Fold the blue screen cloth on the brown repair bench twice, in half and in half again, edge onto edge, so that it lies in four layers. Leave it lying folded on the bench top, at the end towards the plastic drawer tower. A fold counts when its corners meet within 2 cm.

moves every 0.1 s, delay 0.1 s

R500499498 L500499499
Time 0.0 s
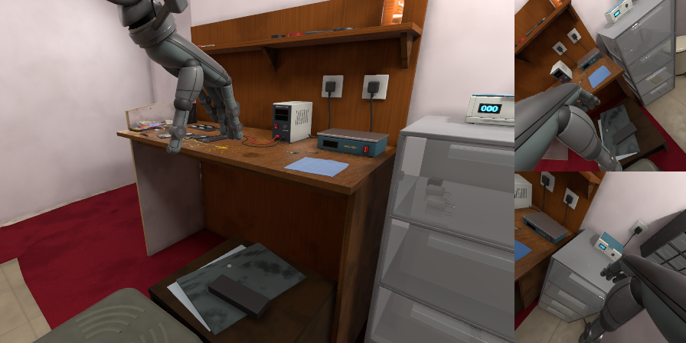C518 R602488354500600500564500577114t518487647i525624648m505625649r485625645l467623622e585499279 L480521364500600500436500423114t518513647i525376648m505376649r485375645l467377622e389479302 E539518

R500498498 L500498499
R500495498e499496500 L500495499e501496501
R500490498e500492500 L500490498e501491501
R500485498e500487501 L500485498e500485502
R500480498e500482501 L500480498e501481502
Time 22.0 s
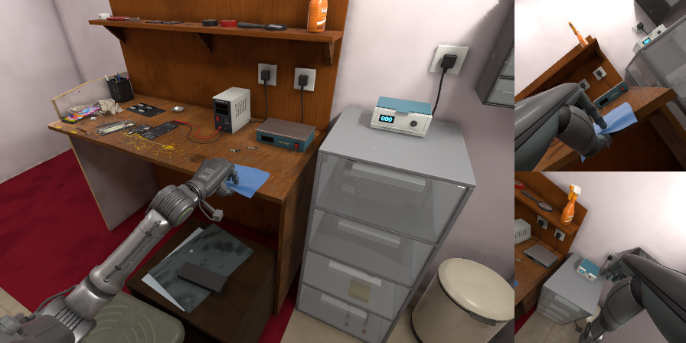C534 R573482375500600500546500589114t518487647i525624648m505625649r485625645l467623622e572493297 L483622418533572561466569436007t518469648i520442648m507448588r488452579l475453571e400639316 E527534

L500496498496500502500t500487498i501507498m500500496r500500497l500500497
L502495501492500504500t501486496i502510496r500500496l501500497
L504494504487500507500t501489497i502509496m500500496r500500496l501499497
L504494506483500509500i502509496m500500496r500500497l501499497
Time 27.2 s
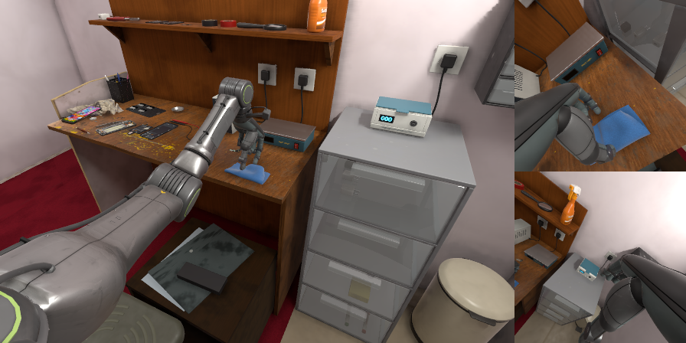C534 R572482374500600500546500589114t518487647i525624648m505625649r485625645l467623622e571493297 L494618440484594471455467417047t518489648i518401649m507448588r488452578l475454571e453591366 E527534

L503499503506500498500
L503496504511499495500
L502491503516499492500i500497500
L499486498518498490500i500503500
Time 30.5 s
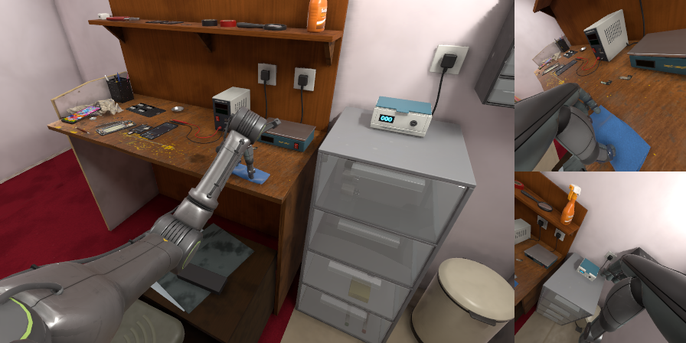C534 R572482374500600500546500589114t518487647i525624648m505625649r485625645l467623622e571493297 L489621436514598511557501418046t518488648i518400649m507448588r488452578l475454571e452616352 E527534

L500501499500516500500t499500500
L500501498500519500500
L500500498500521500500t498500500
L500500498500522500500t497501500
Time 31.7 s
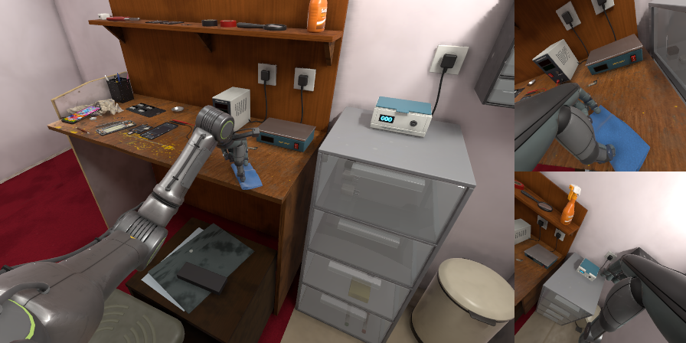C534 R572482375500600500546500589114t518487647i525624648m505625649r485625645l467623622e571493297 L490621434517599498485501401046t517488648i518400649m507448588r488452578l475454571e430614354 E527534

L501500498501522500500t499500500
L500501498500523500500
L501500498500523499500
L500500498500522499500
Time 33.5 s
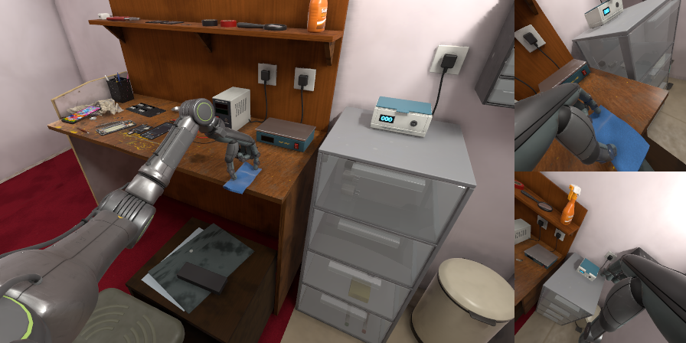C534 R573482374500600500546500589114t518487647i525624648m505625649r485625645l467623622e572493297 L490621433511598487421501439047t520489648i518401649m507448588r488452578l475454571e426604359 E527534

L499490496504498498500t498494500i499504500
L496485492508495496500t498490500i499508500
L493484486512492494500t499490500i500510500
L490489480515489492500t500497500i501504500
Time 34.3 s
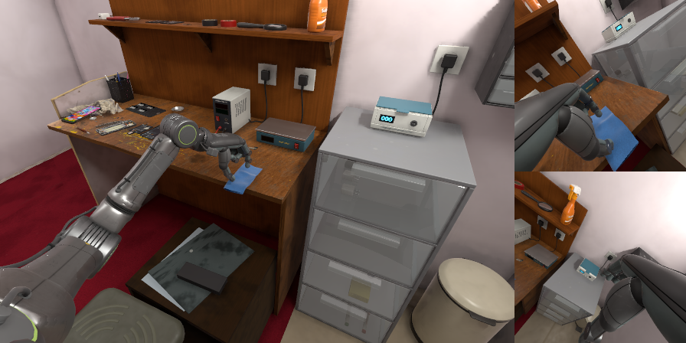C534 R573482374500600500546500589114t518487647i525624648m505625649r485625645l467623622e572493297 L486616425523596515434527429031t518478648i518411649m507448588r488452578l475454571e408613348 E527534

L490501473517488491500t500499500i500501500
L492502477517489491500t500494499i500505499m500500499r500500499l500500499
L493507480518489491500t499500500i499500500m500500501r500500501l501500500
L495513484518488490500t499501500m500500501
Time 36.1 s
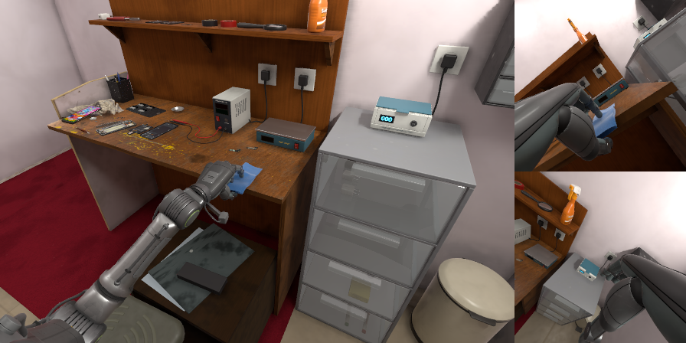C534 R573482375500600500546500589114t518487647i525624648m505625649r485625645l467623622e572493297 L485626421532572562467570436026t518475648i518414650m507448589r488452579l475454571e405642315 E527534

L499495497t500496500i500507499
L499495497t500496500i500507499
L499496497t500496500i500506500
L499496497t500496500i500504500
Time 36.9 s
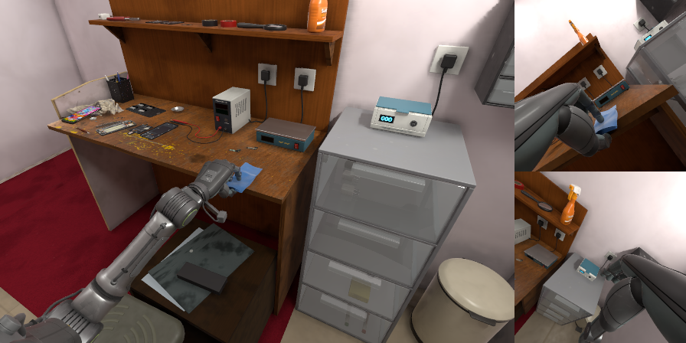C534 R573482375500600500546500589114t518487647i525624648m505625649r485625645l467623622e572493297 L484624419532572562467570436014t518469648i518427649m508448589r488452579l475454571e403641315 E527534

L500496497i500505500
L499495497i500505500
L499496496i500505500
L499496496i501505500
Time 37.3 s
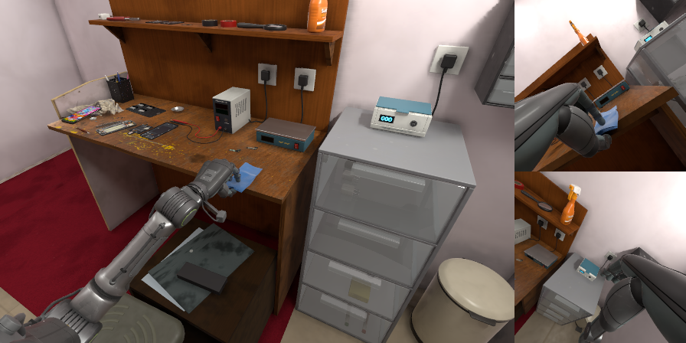C534 R573482375500600500546500589114t518487647i525624648m505625649r485625645l467623622e572493297 L484623419532572562467570436012t518470648i519433650m507448589r488452579l475454571e403641316 E527534

L499496497i501506500
L499496497i501506499
L499496497t500498500i500503499
L500496497t501491499i501505499m500500499r500500499l500500499
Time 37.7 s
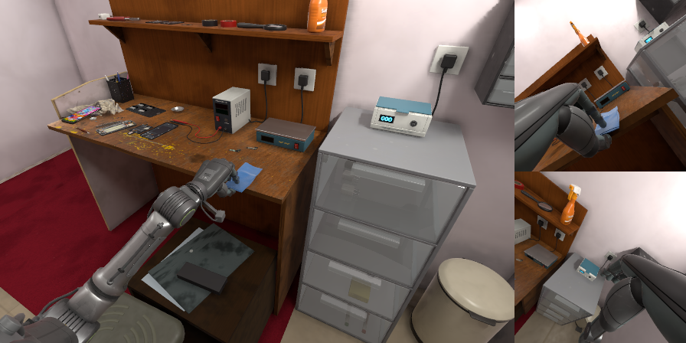C534 R573482375500600500546500589114t518487647i525624648m505625649r485625645l467623622e572493297 L483622418532572562467570436009t518470648i520440649m507448589r488452579l475454571e402640316 E527534

L500495497t501486497i501508497m500500496r500500496l500500497
L501495499496500502500t501485496i502512495
L501495501491500504500t501487497i502511495m500500496r500500496l501499497
L503494504486500507500i502510496m500500496r500500497l501499497
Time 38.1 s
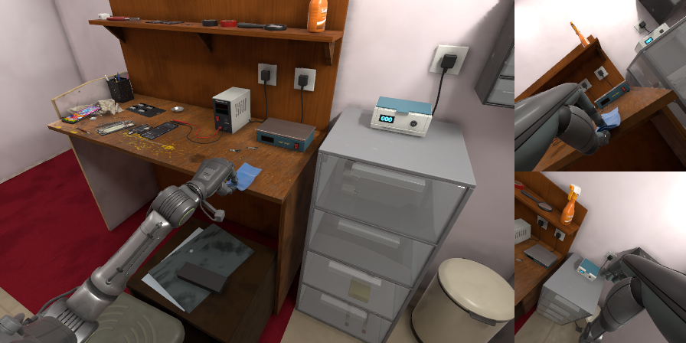C534 R573482375500600500546500589114t518487647i525624648m505625649r485625645l467623622e572493297 L483622417531573561467569435000t518463647i521446647m507448585r488452576l475454568e401640316 E527534

L504494506482500509500m500500496r500500497l501499497
L504493507480500510500t501487497i502512495m500500496r500500497l500500497
L504493507479500511500m500500496r500499497l500500497
L504493507479500511500m500500496r499499497
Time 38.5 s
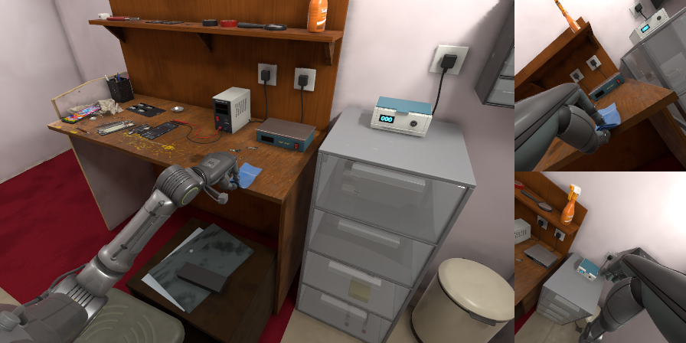C534 R573482375500600500546500589114t518487647i525624648m505625649r485625645l467623622e572493297 L484621419524585546462552424000t519461647i522444648m507448580r489452572l475453565e404633328 E527534

L505493507479500511500m500500497r499499497l500499498
L505494508479500511500m500499497
L505494508479500511500r500499498l500499499
L505494508479500511500m500499499r500498498l500499499
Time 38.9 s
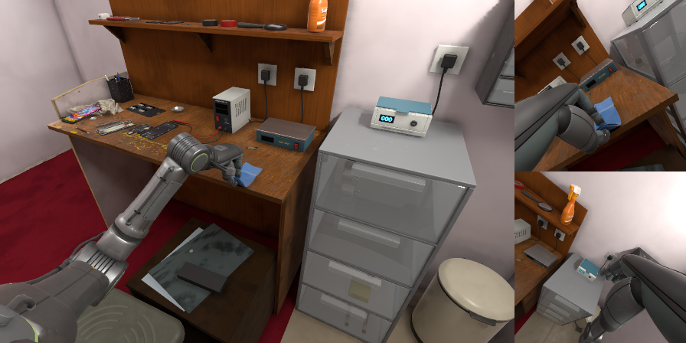C534 R573482375500600500546500589114t518487647i525624648m505625649r485625645l467623622e572493297 L485620421512597523456526414000t518461648i521444648m507447576r488451568l475452562e413624341 E527534

L505494508480500510500l500499499
L506495510480500510500
L507495511480500510500
L509493516480500511500
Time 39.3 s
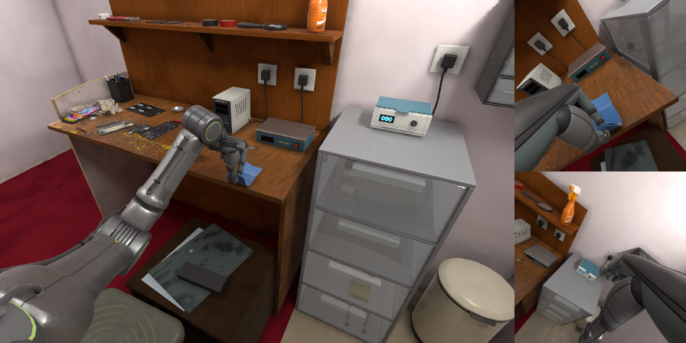C534 R573482375500600500546500589114t518487647i525624648m505625649r485625645l467623622e572493297 L485619423500600498455498411000t518461648i521444648m507447575r488449567l474451561e425614352 E527534

L511491520480500511500
L513491522484500509500
L512491520489500506500
L508494512495500504500
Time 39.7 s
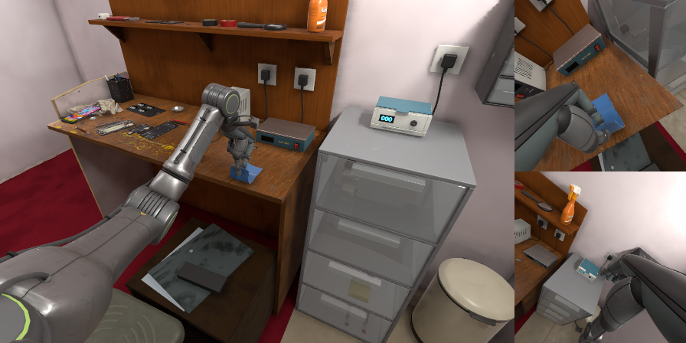C534 R573482374500600500546500589114t518487647i525624648m505625649r485625645l467623622e571493297 L489617429487595472457469415000t518461648i521444648m507447575r488449567l474451561e444598363 E527534

hold
hold
L500499499501500500500
hold
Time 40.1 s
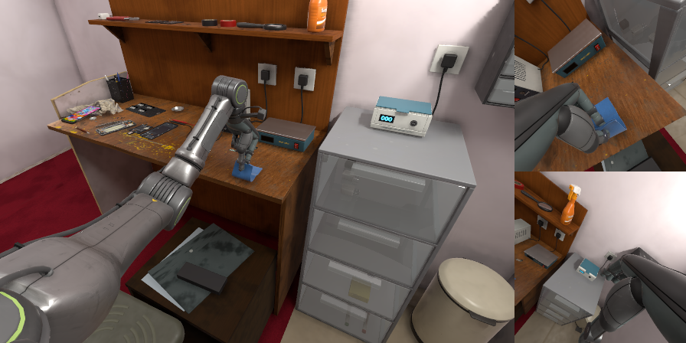C534 R572482374500600500546500589114t518487647i525624648m505625649r485625645l467623622e571493297 L490615431484594469458465416000t518461648i521444648m507447575r488449567l474451561e447596364 E527534

hold
L503497505
L506496511
L510495518
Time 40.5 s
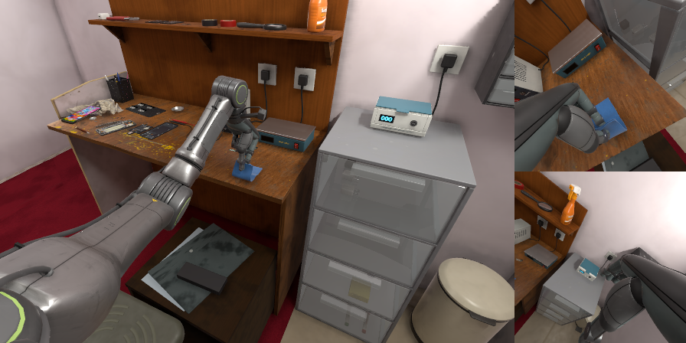C534 R572482374500600500546500589114t518487647i525624648m505625649r485625645l467623622e572493297 L491615433484594469458466416000t518461648i521444648m507447575r488449567l474451561e448594365 E527534

L513497521
L512502520
L509506516
L505508511
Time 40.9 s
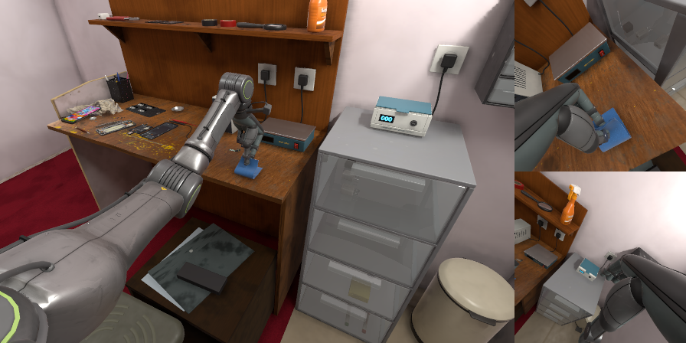C534 R572482374500600500546500589114t518487647i525624648m505625649r485625645l467623622e571493297 L494615440484594469458465416000t518461648i521444648m507447575r488449567l474451561e453589367 E527534

L503507506
L502504502
hold
hold
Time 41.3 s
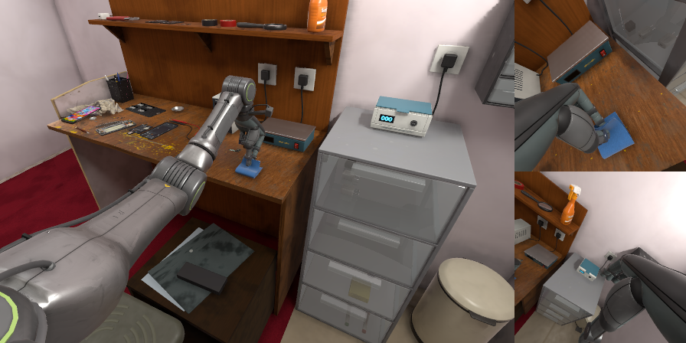C534 R572482374500600500546500589114t518487647i525624648m505625649r485625645l467623622e571493297 L496618442484594469458466416000t518461648i521444648m507447575r488449567l474451561e456587367 E527534

hold
L501498500501500499500i502512495
L501498500502500498500t500497499i500499500m500501503r500501502l501501502
L501498501504500497500t500514501i498475503m500501507r500501505l501502507
L501499501506500497500t499526501i497461502m500503510r500502510l501502506
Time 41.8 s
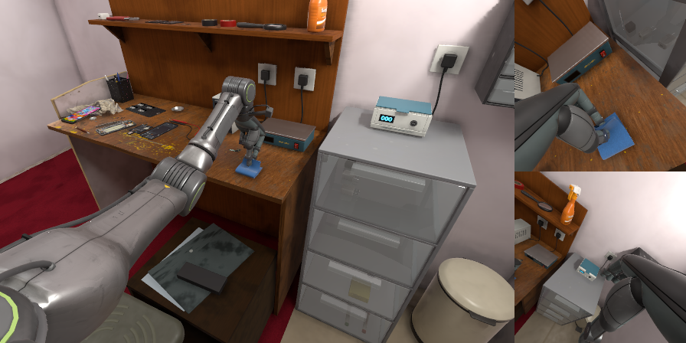C534 R572482374500600500546500589114t518487647i525624648m505625649r485625645l467623622e571493297 L496618443485594470457467416000t518460647i521443648m507447575r488450567l474451561e456588367 E527534

L502500502509500496500t500526500i498467500m500501509r500502508l500501503
L502500502510500495500i499480498m500500506r500501505l500500502
L502498502511500494500m500499503r500500502l500500502
L502495502512500494500r500500502
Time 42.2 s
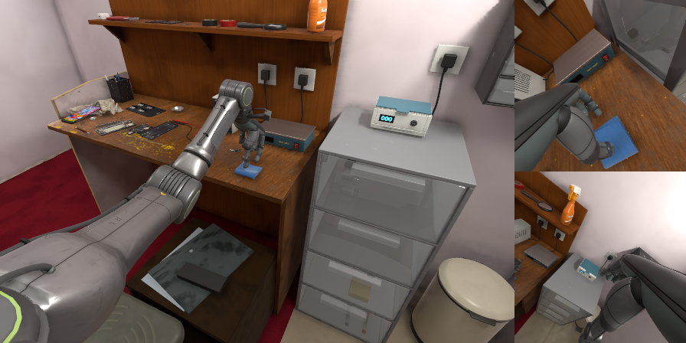C534 R572482374500600500546500589114t518487647i525624648m505625649r485625645l467623622e571493297 L497619444490598481456478413044t518488648i518403649m508449587r488452577l474453568e451594365 E527534

L501491501512500494500l500500502
L500485498511500494500
L495474492512500494500l501500502
L491464485513500494500
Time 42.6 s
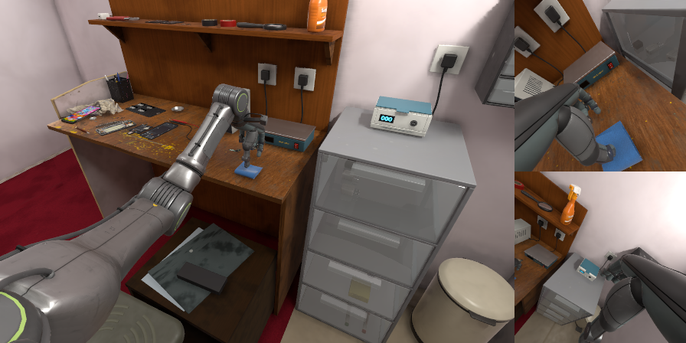C534 R572482374500600500546500589114t518487647i525624648m505625649r485625645l467623622e571493297 L497616446498600494455494411047t518489647i518401649m507448588r488452579l474453570e444600363 E527534

L484461475512500494500
L478462467509500495500
L475466461507500496500
L474469460507500496500
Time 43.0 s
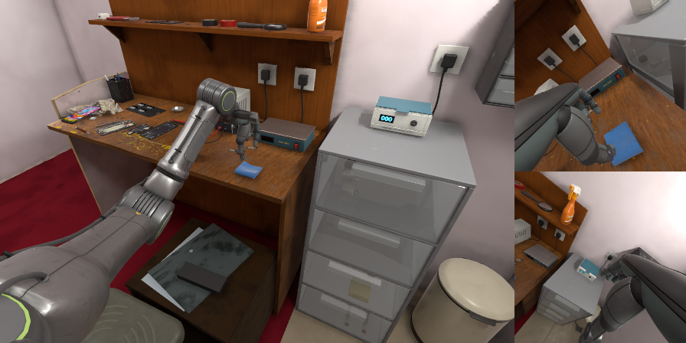C534 R572482374500600500546500589114t518487647i525624648m505625649r485625645l467623622e571493297 L493604440504600508455509411046t518489647i518401649m507448588r488452579l475453571e434603361 E527534

L476474462506501496500
L479479467505501497500
L484485474503500498500
L489490481502500499500
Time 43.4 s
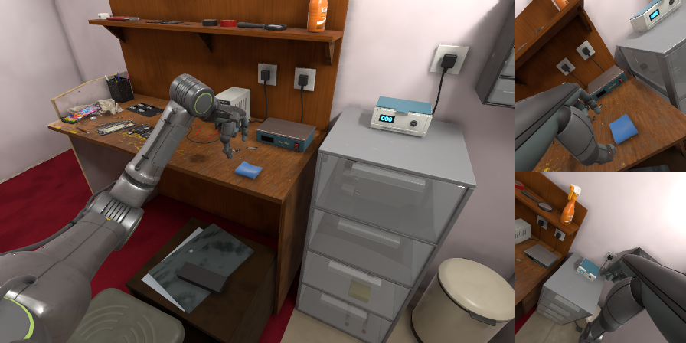C534 R573482374500600500546500589114t518487647i525624648m505625649r485625645l467623622e572493297 L485595427509598517455519413047t518489647i518401649m507448588r488452579l475453571e418603357 E527534

L494494489501500499500
hold
hold
L501499498
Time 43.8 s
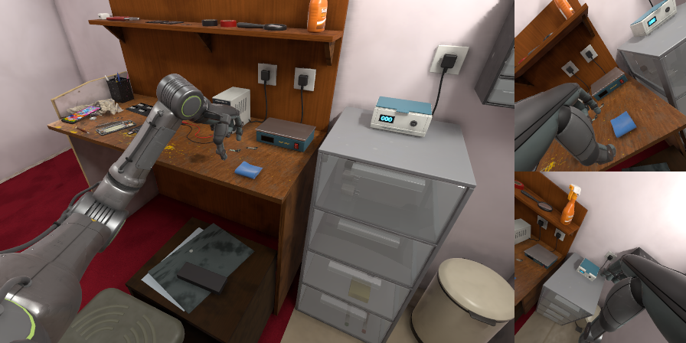C534 R573482375500600500546500589114t518487647i525624648m505625649r485625645l467623622e572493297 L482593423510598519456522413047t518489647i518401649m507448588r488452579l475453571e412602356 E527534

hold
hold
hold
hold
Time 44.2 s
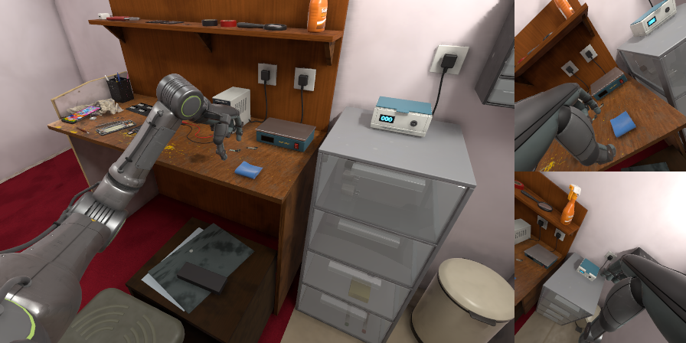C534 R573482374500600500546500589114t518487647i525624648m505625649r485625645l467623622e572493297 L482593423510598519456521413047t518489647i518401649m507448588r488452579l475453571e412602356 E527534

hold
hold
hold
hold
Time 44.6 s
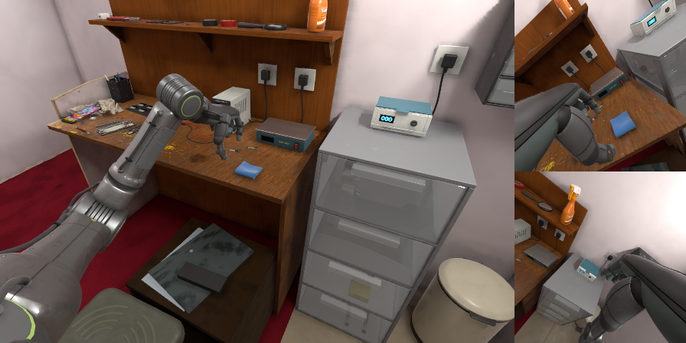C534 R573482374500600500546500589114t518487647i525624648m505625649r485625645l467623622e572493297 L482593423510598519456521413047t518489647i518401649m507448588r488452579l475453571e412602356 E527534

done
